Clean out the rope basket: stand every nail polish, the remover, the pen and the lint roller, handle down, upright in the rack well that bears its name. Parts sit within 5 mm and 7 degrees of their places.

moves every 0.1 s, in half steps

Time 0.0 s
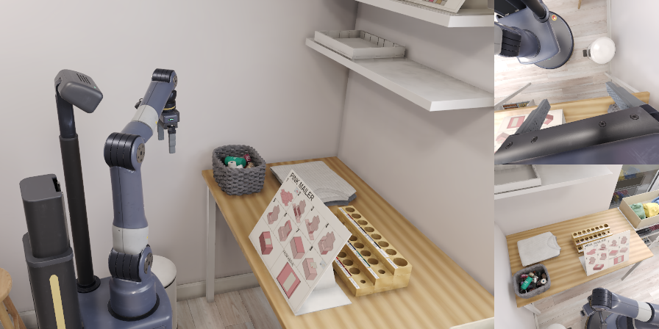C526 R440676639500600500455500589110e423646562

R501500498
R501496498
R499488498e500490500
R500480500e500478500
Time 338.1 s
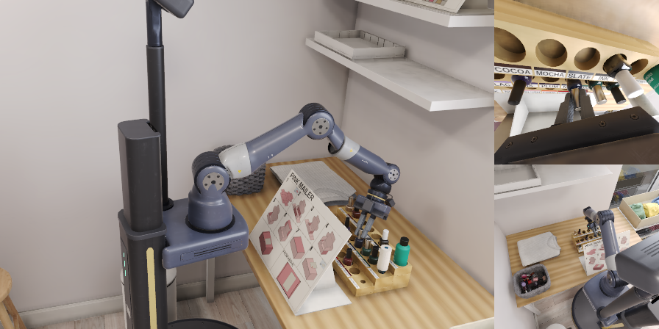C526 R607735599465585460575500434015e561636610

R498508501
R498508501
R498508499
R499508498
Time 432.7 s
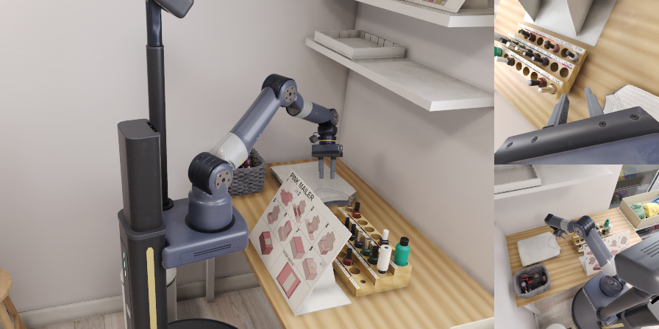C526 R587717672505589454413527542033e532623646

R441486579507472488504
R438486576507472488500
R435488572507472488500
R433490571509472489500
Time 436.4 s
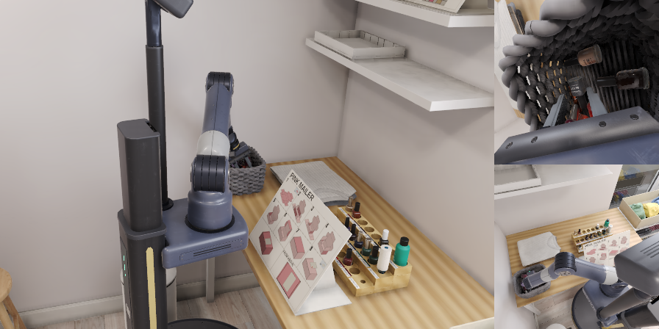C526 R513745732547588506417547469040e483630672

R502506501499502498500
R502508501
R502508501497502497500
R504508499497502497503
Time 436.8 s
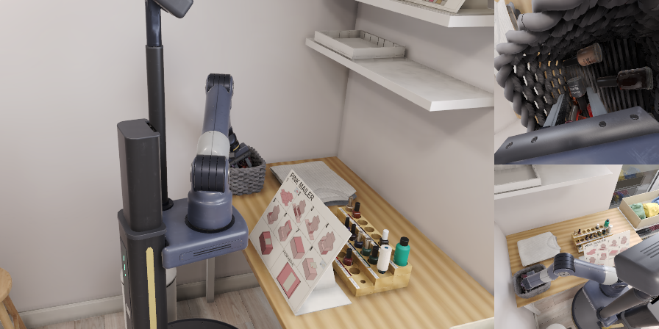C526 R513747732549587505418548469040e483632673

R504508499
R504508501499500498497
R504508501
R504508499498502499500
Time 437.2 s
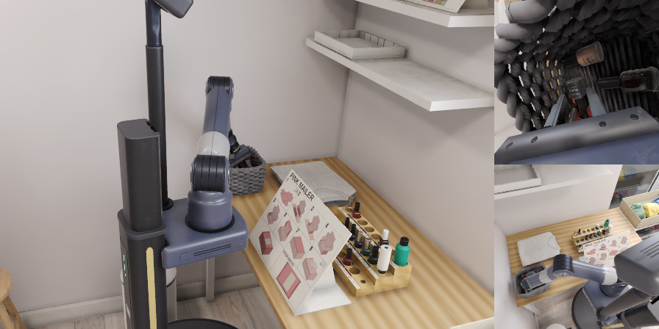C526 R514749733550587504418548469038e483635675

R506508498
R506510500500500500500
R506508498
R506508498
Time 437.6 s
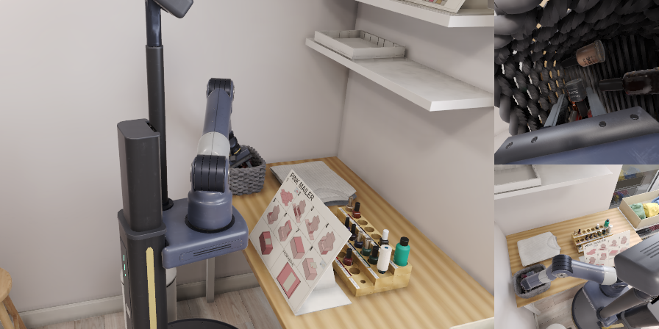C526 R515751733550586502418548469038e484637676

R506508498
R506508498
R504506499
R503504497
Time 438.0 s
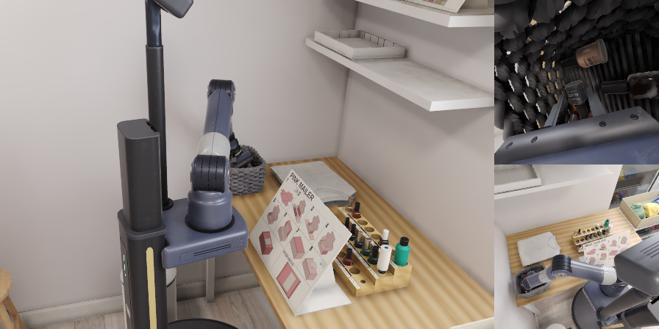C526 R517753733550586503418548469038e485638676

R501502498
R501502498
hold
R499498498
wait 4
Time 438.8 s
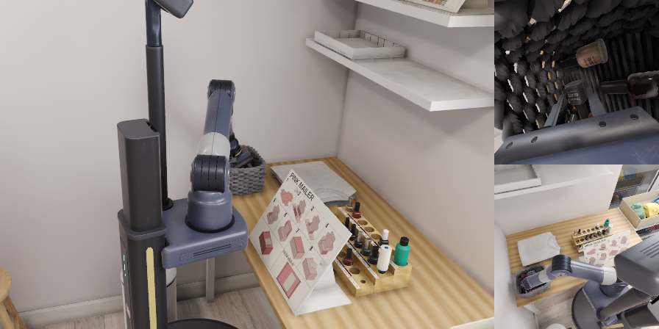C526 R517754733550586503418548469038e485638676

hold
R501498498500500500494
hold
R499498498500500500494
hold
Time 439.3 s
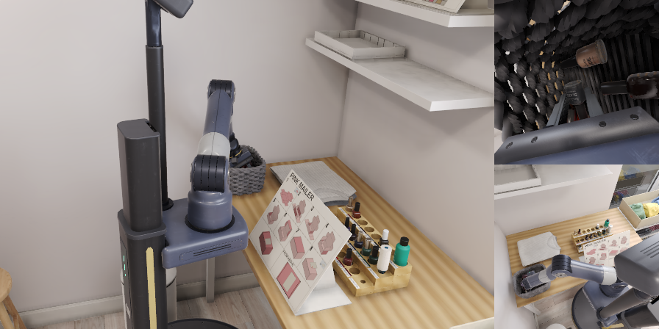C526 R517754733550587502418548469033e485638676

R499498498502500499494
hold
R501500498500500500500
hold
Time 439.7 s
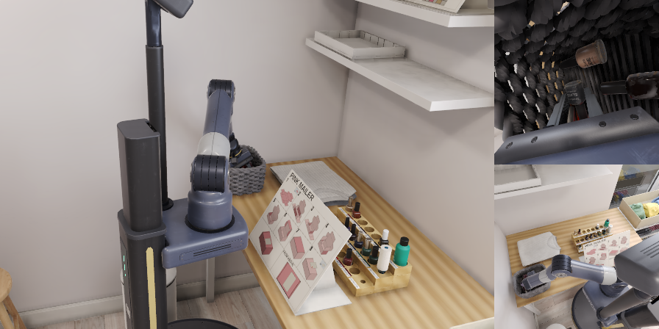C526 R517753733550586503418549469032e485638676

R501500498500500500504
hold
R501498498
R499496498
R499492498
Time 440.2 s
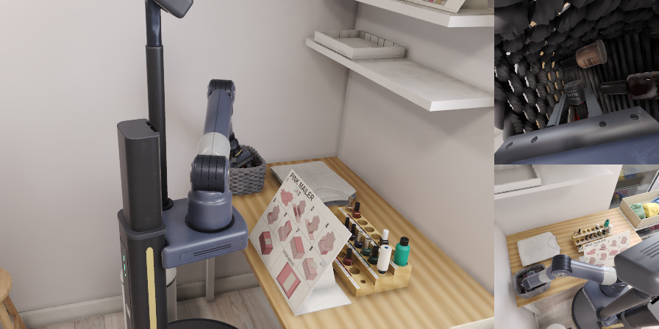C526 R516753733550587503418548469031e485638676

R497488497
R495482495
R492474494500500500504
R491464492
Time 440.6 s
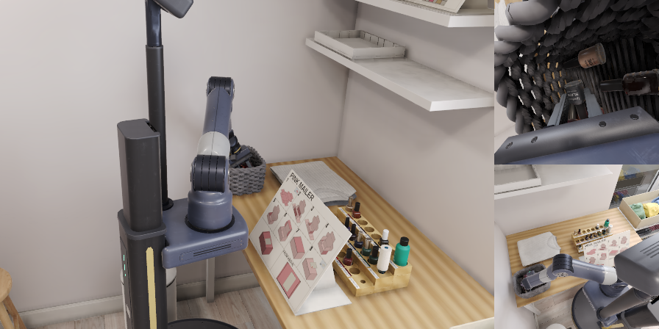C526 R515749732550586503418548469031e484635675

R492460488
R494452487
R496444487
R496434485
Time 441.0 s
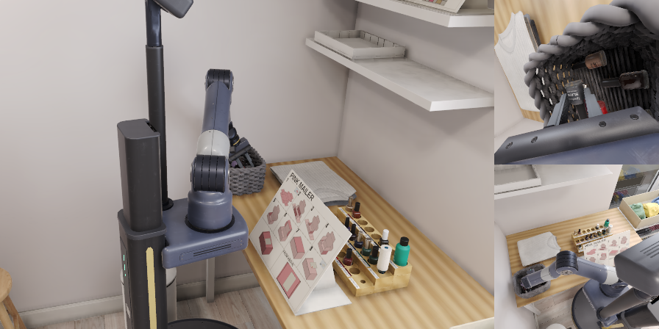C526 R514738729550587503418548469031e483627670

R498430484
R499430482502504501500
R502436477503510503500
R502446472506516507500
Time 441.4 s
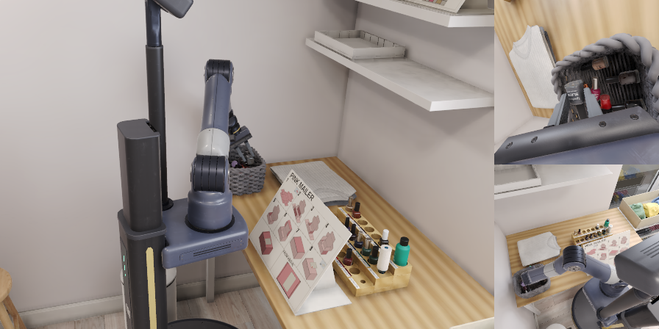C526 R514725726549587502417548472031e483617662

R505454465509520508500
R506460463510526512500
R506466461510530514500
R503472460512530513500
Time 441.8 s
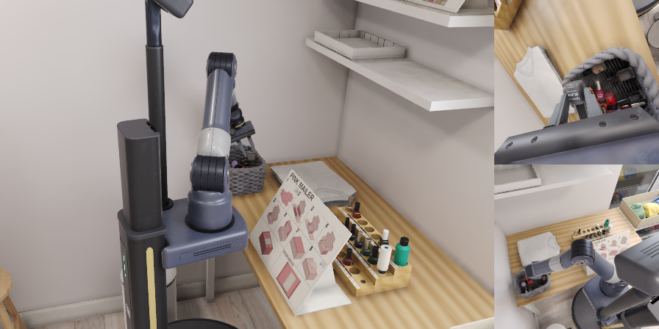C526 R515716717541591500409541495031e485608653

R501474460512530513500
R501480460510532514500
R501486460510532514500
R497492461510532514500
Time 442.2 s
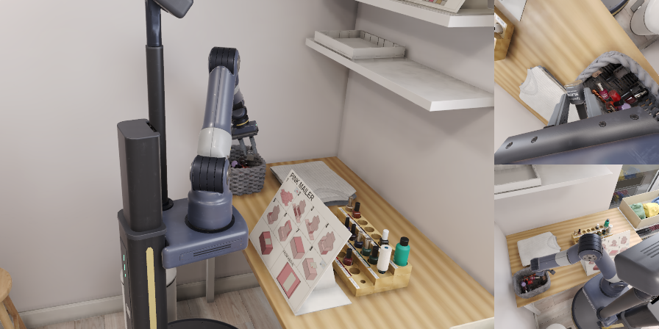C526 R515712709531595500407531521031e488602646

R495498462508532514500
R495504466506532515500
R495510468506532513500
R495518468506532513500
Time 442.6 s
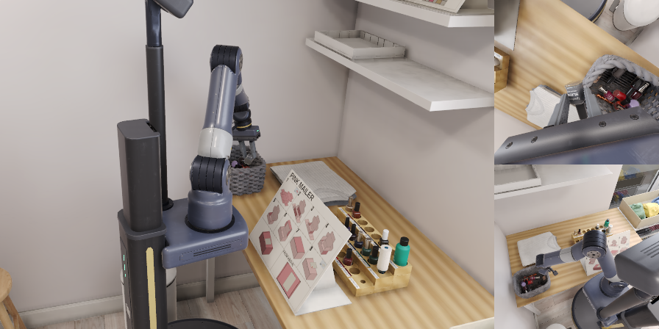C526 R514713703522598498411521541031e490600641

R494522471506532515500
R494528473504532515500
R495532474504534513500
R495536474503534512500
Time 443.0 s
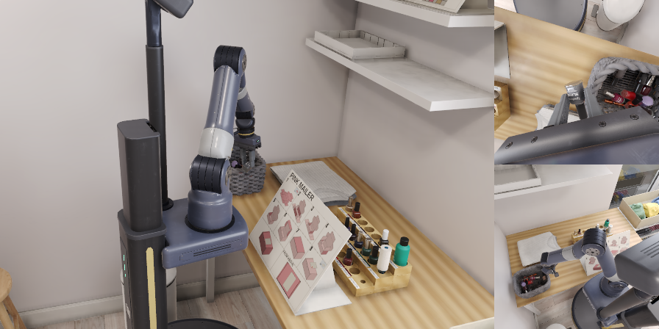C526 R513721696510599498425509566031e492600641

R493536475501534512500
R493534477501534512500
R495532476501534512500
R495530476503534510500
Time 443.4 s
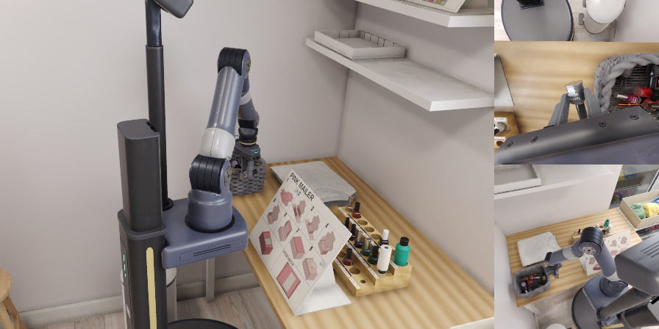C526 R511728691500600497444502583031e496602644

R495530476501534510500
R496528478501534510500
R498528478501534510500
R498526478500534508500
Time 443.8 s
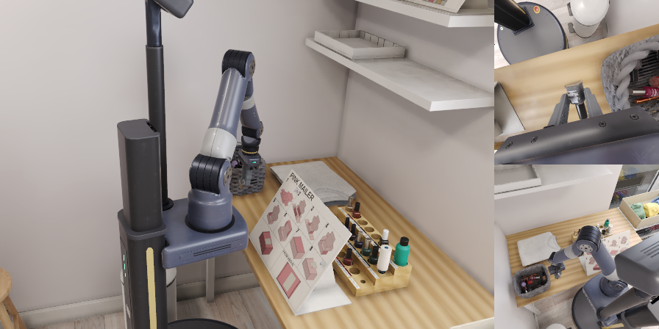C526 R510735687492600499468499595031e499604645

R500524477500534506500
R499524475500536506500
R497522476498534507500
R498522478498532507500
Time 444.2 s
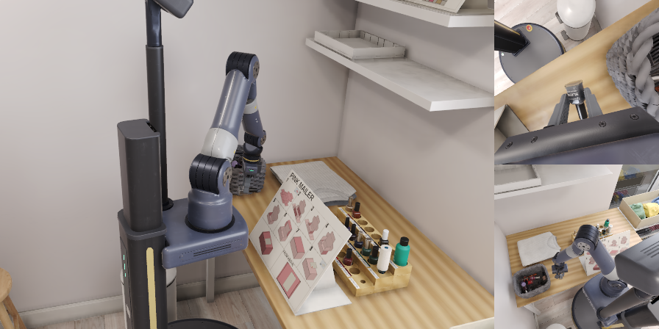C526 R510740682487599500494499600031e503606647

R500522479500532506500
R501528481499526504500
R501532487499518502500
R500532492
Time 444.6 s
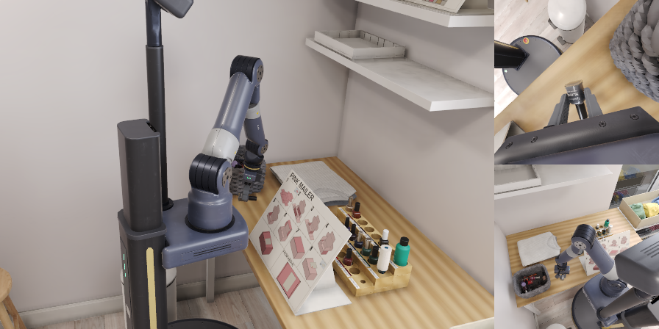C526 R510746679485599502510500599031e506610650

R501530496500502500500
R499522496
R499512498
R499504498
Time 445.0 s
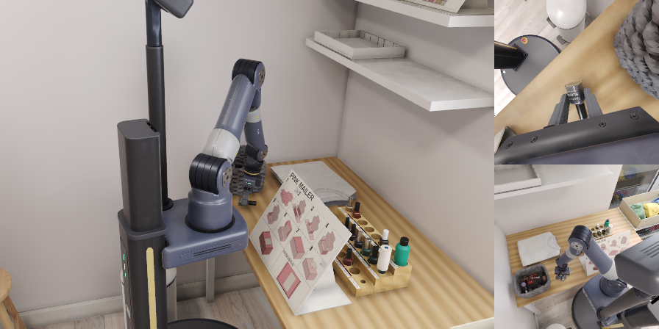C526 R510752679485599501511500599031e508613653

hold
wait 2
R501500498
R501502498
R499504498
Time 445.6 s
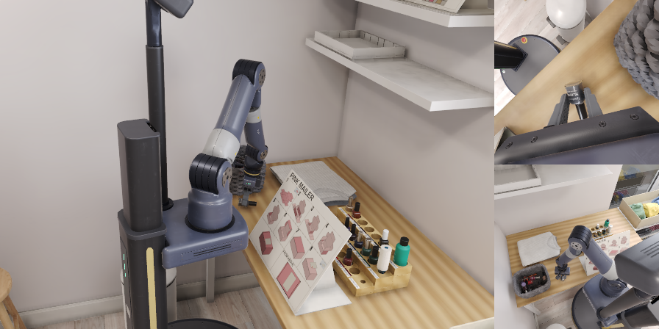C526 R510752679485599502511500599031e508614653

R499506498
R499508498
R499508498
R499508498
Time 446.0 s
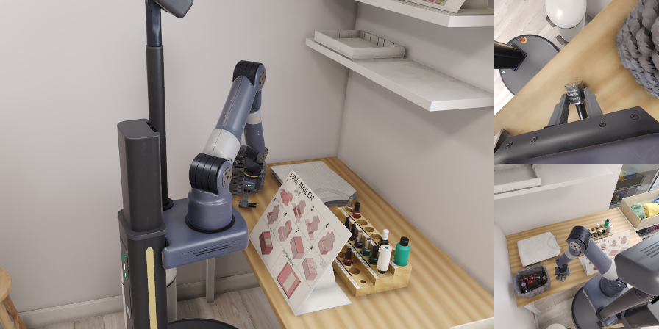C526 R510754679485599502511500599031e509615655

R499508498
R499508498
R499508498
R499498498
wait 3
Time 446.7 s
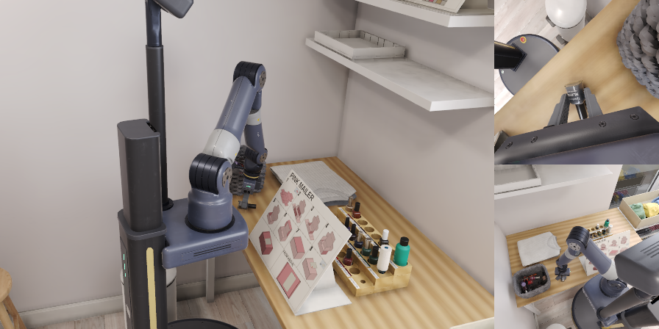C526 R510755679485599502511500599031e509616655

hold
hold
R499498498500500500515
R499498498500500500513
hold
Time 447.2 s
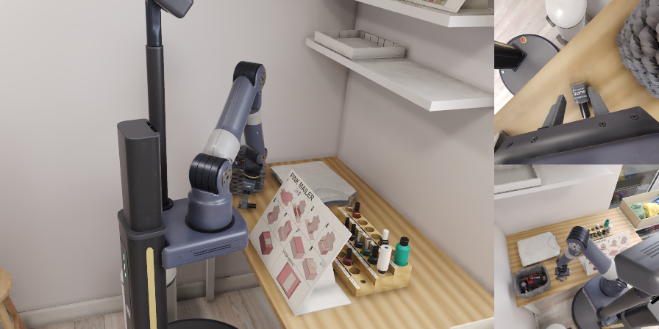C526 R510755679485599501511500599044e509616655

hold
R502498499
R502494499
R501486498
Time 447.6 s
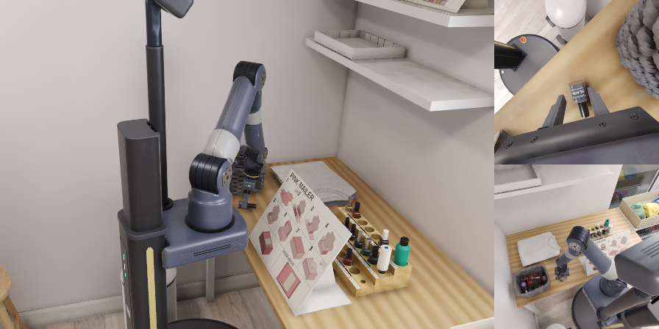C526 R510754679485599501511500599044e509616655

R499476498
R501470498
R501466498501502502500
R503468497502502506503
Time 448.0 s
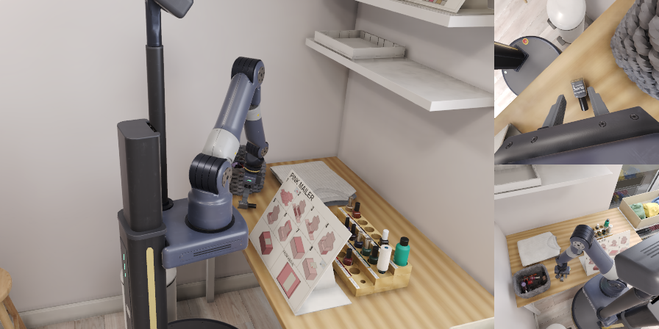C526 R510748679484599502512500599044e507611651

R505476496501500512500
R509484495501500518495
R512490497503500526500
R512494497504500530500
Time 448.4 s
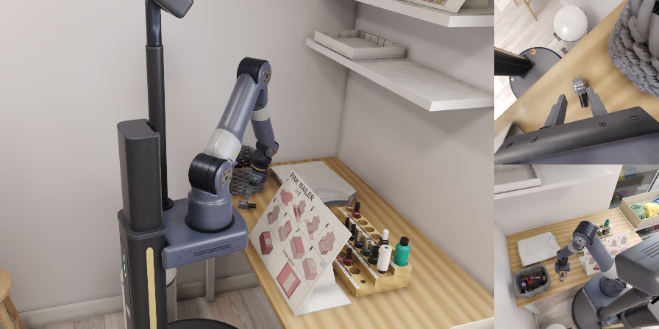C526 R512745679468595504512500599040e512611648

R513498496503500532500
R513500494502500535496
R513502496504500534500
R514502498505500534500
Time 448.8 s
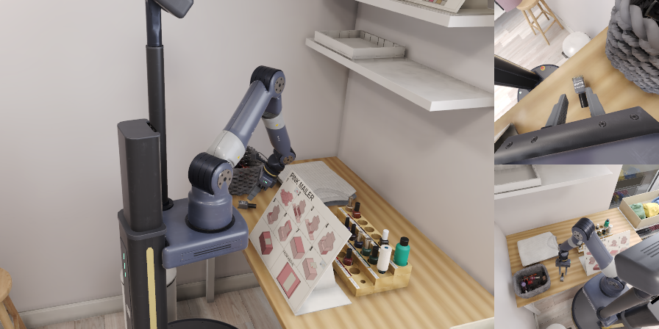C526 R515745678448585505512501599036e524618648

R516504498506500536500
R518506497506500536500
R520508496506500536500
R517510495505500532500
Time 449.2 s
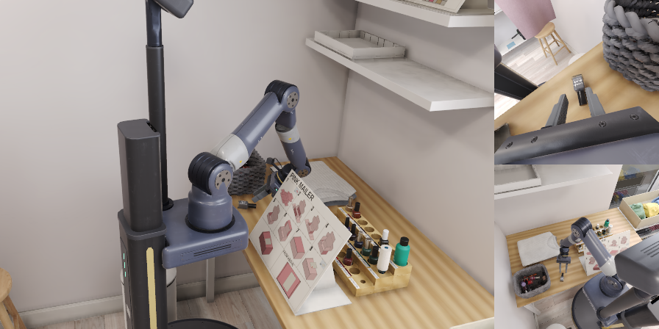C526 R520746678425565509511500599036e537629648

R513510496504500528500
R510506497504500522500
R507504496502500514500
R503502497500500508500
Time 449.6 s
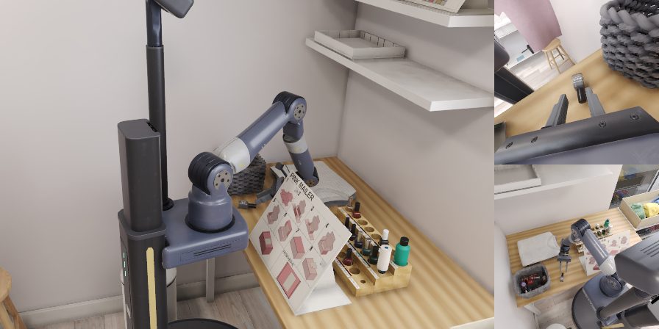C526 R522748678416554510511500599036e544639648

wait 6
R498500499
hold
hold
hold
hold
R498500499
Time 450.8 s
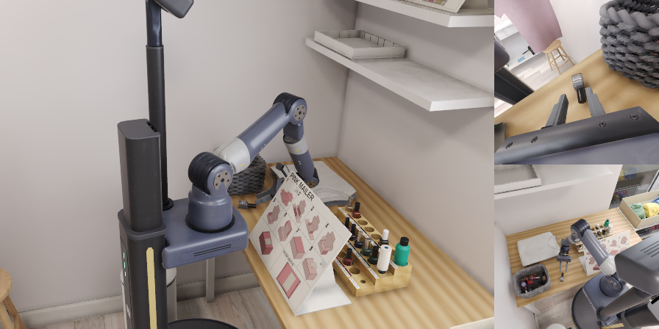C526 R522748678416553510511500599036e544640648

R496504499500502500503
R494508500
R492508502500502500495
R492506502
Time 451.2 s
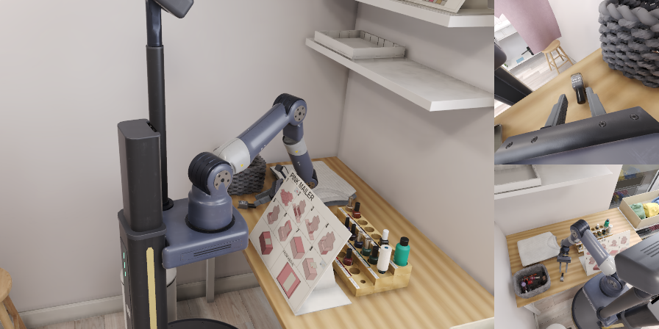C526 R521750678416553511513500599034e544641649

R492506500500500500497
R494508500
R494508502501502498500
R494508502
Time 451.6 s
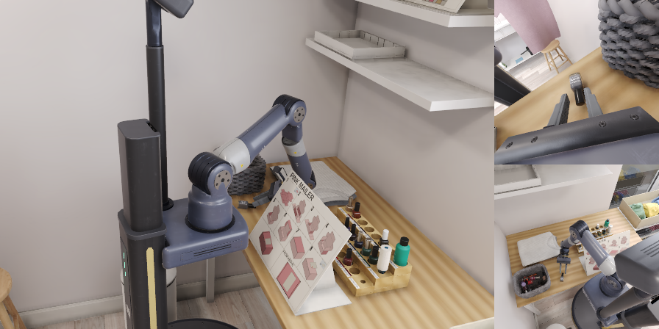C526 R519752679416554511513500599031e544642650

R492508500
R492508500
R492506500
R492506500500502500500
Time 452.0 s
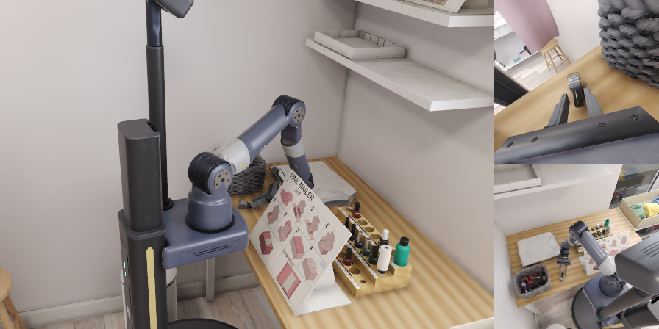C526 R518754679417554512514499599031e543643651

R492508500
R494508500
R494506500
R492504500
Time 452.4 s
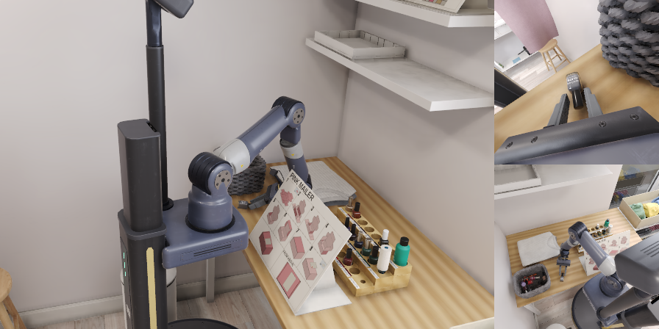C526 R516756680417554512514500599031e543645652

R494504500
R496504499
hold
hold
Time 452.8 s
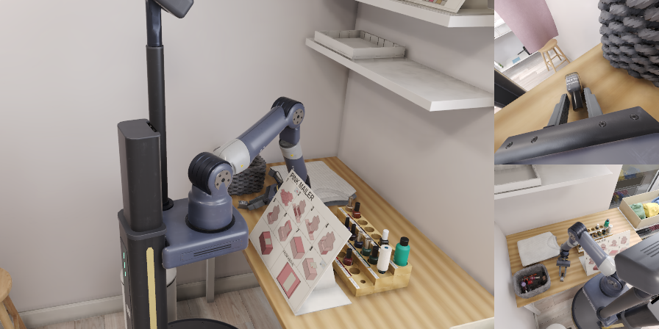C526 R515757680417554512514500599031e543645653

R499498498500500500495
hold
R499500498500500500495
hold
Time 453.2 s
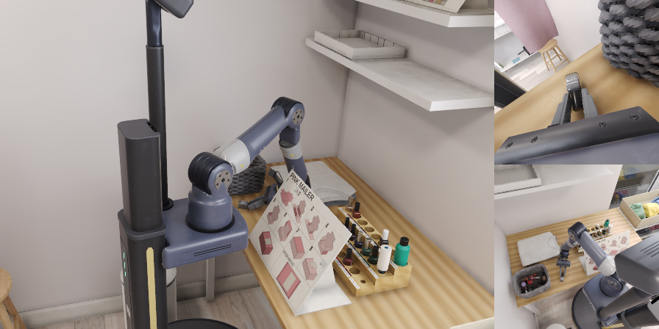C526 R515757680417554512514500599022e543646653

R499498498500500500495
hold
R499498498500500500495
hold
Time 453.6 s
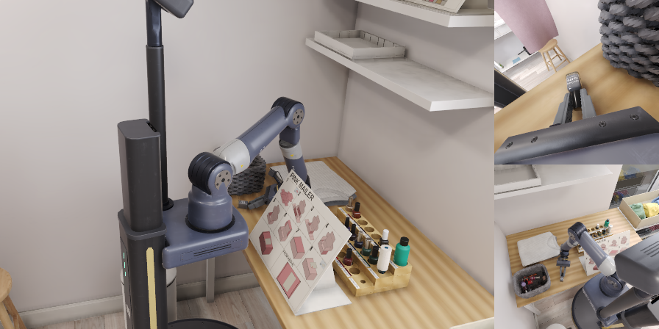C526 R515757680417554512514500599017e543646653

R499498498500500500495
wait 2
R499496498
R499492498
R499486498
R499478498
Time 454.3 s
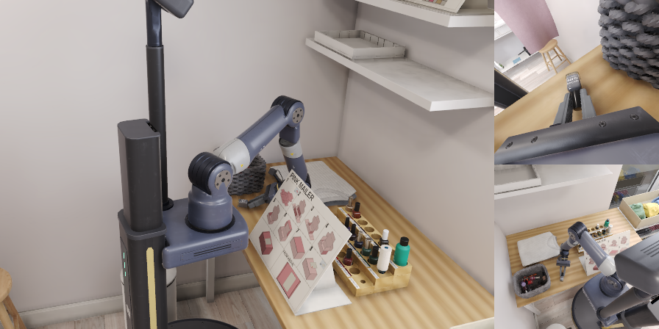C526 R515755680417554512514500599017e543644652

R498462499
R499448496
R512442490498500494500
R526444482493500490500
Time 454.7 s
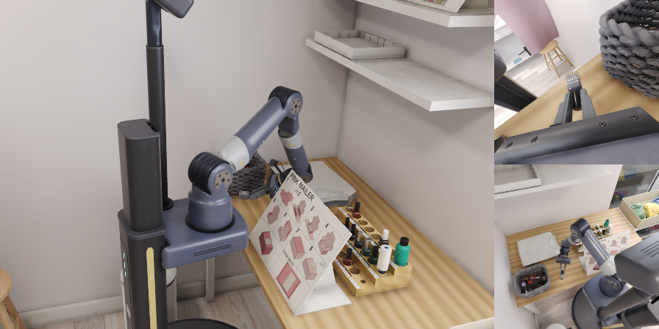C526 R517744679419557512515501599017e540635649

R548456472487500483500
R566470460483502478500
R577474455480504473500
R578474453479504471500
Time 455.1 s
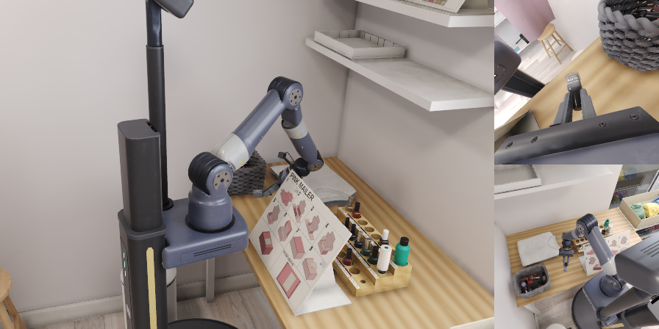C526 R532737671430571505518511598017e538624641

R580472452481506470500
R580472452481506470500
R580470452481508470500
R578466451481510470500
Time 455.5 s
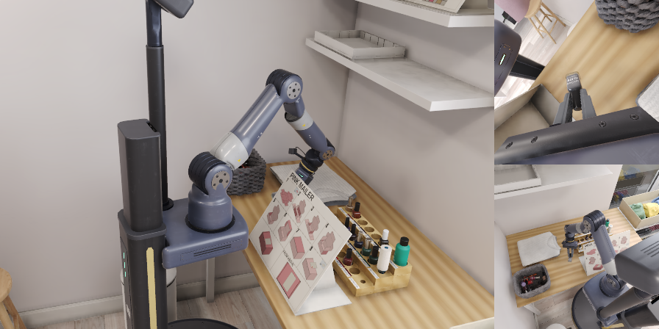C526 R549731661448585497527520594017e536616633

R575462450483510469500
R573462450485510469500
R573460448485512469500
R574456446483514469500
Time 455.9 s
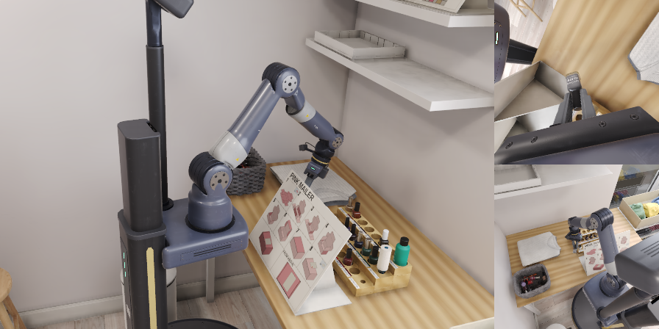C526 R566722650468594491541523589017e533609625

R571456444485514469500
R569458443485514469500
R567462442485514469500
R570468440485514469500
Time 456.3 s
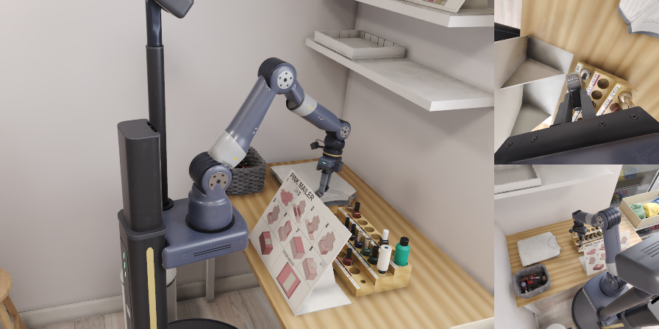C526 R581713637489598482555521581017e529604618

R572476440485514471500
R576482439485514471504
R578488438485514469500
R580494438485514469500
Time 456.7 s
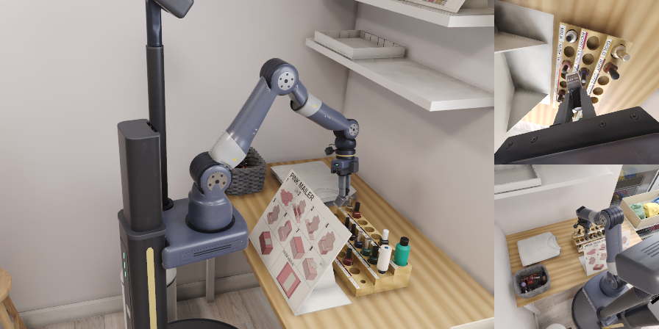C526 R596710625505596473566516573017e530603615

R582500439487514470500
R582504439489512470500
R577508441489510470500
R571512444490508472500
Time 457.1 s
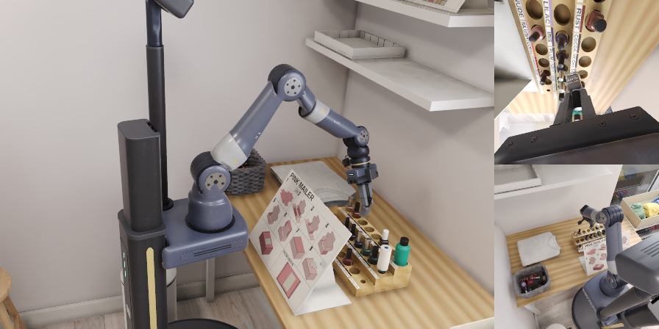C526 R616711611525589463576505564017e536607612

R556518457492506479500
R543524467494504485500
R524532481497502490500
R508538491498500494500
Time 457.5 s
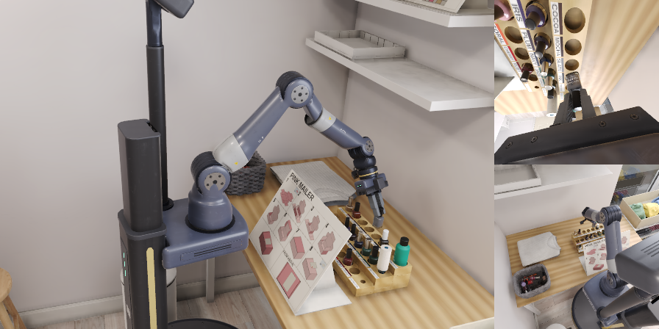C526 R624717605532585459579500562017e542612611

R501536498
R500532500
R498520501
R498512499
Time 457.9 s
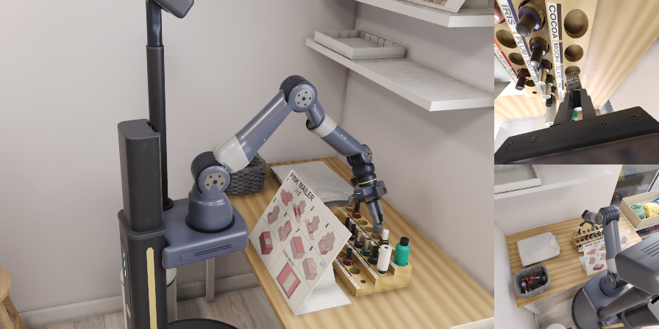C526 R624723605533585459578500562017e545615612

hold
hold
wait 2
R500500500
R500504500502500499500
